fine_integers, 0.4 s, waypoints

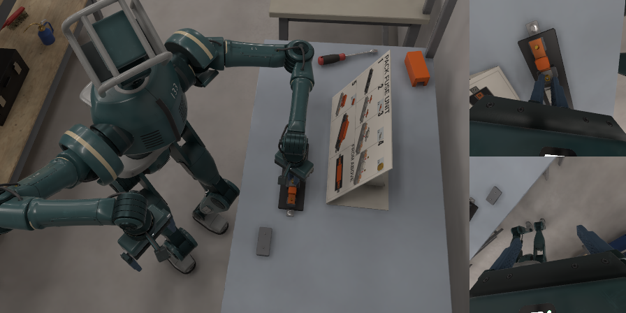R 373 -297 333, 0 0 -100, 0 -100 0, 110. L 458 165 62, 1 0 -100, -100 2 -1, 14. Base. Camera 829 -428 1392, -37 35 -86, 78 62 -8
37325,-29726,33328,-31393,-16,0,11000,45811,16523,6186,-21964,22405,-62,1409,0,0,0

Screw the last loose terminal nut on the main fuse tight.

37337,-29722,33311,-31394,-17,9,11000,45839,16376,5348,-22005,22383,-48,8,31,14,0
